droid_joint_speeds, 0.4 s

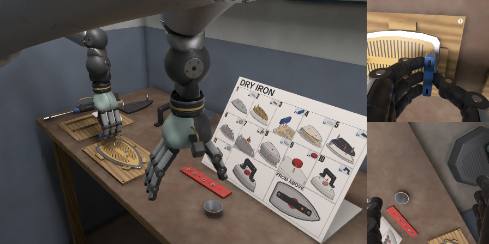R joints 123 61 -130 132 -72 4 1, 390 -303 188, 0 0 -100, -91 42 0, 126, tips 0 -75 145, 23 74 147, 0 74 147, -23 74 147. L joints 88 44 -111 106 -65 -4 59, 480 211 65, -1 -8 -100, 1 100 -8, 8, tips 0 14 144, 23 -12 147, 0 -12 147, -23 -12 147. Torso joints 785. Base. Camera 61 -679 550, 59 69 -43, 76 -65 -1

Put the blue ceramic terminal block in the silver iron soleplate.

[0.00, 0.00, 0.00, 0.00, 0.00, 0.00, 0.00, 0.00, 0.000, 0.000, 0.000, 0.000, 0.000, 0.000, 0.000, 0.000, 0.000, 0.000, 0.000, 0.000, -0.01, 0.00, 0.00, -0.02, 0.01, 0.00, 0.00, 1.00, 0.000, 0.000, 0.000, 0.000, 0.000, 0.000, 0.000, 0.000, 0.000, 0.000, 0.000, 0.000, 0.000, 0.000, 0.000, 0.000]
